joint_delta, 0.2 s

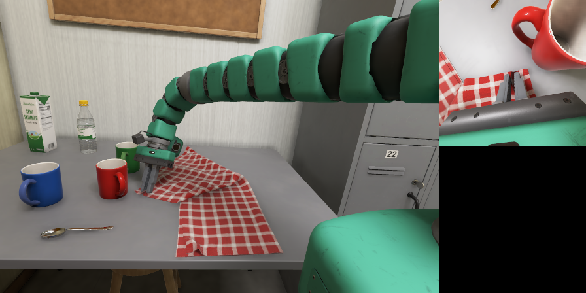R joints -21 33 -7 0 21 32 55, 543 452 17, -44 17 -88, 34 94 1, 9. Torso joints 344. Camera -80 302 362, 95 -9 -31, -7 -99 8

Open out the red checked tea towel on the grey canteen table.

R500500499502500498500501
